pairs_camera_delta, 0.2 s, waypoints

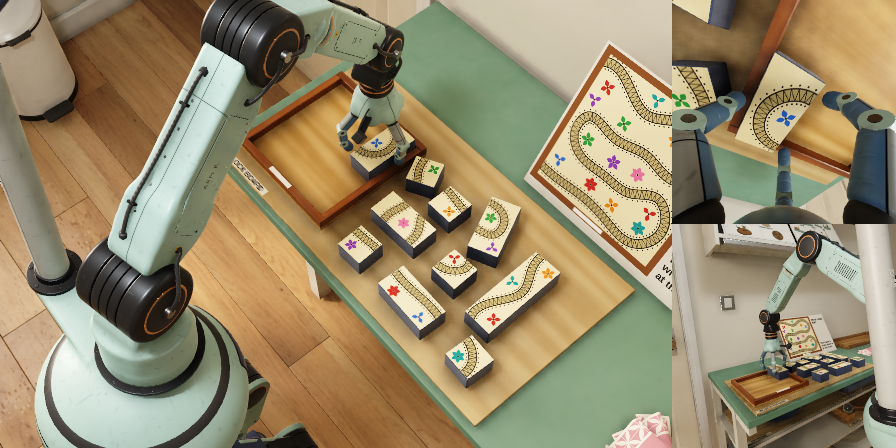R 80 -156 1608, 7 53 84, -62 -64 46, 96, tips 0 -56 146, 48 28 147, -49 28 147. Base. Camera 1345, -7 -53 -85

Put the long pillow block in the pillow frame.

position x=-1 y=-7 z=-12 grip=-1 thumb thumb_x=+0 thumb_y=+0 thumb_z=+0 index index_x=+0 index_y=+0 index_z=+0 middle middle_x=+0 middle_y=+0 middle_z=+0 | base forward=+0 left=+0 turn_left=+0.0
